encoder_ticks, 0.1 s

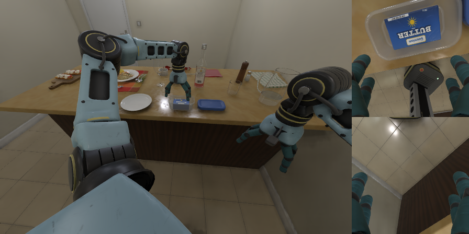R joints 92 2 -72 76 -92 108 164, 456 50 129, 0 0 -100, 0 100 0, 112, tips 19 -66 131, 19 66 131, -19 66 131, -19 -66 131. L joints -29 125 16 77 -56 82 -60, 477 488 118, -1 -1 -100, 52 -86 0, 108, tips 19 62 131, 19 -62 131, -19 -62 131, -19 62 131. Torso joints 661. Camera 108 67 458, 48 57 -67, 77 -64 0
3095,2076,1229,2916,996,3278,3911,112,19,-66,131,19,66,131,-19,66,131,-19,-66,131,1719,3469,2235,2925,1408,2981,1360,108,19,62,131,19,-62,131,-19,-62,131,-19,62,131,661

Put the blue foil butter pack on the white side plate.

3095,2077,1229,2916,996,3278,3911,112,19,-66,131,19,66,131,-19,66,131,-19,-66,131,1637,3513,2261,2828,1449,2976,1393,108,19,62,131,19,-62,131,-19,-62,131,-19,62,131,661
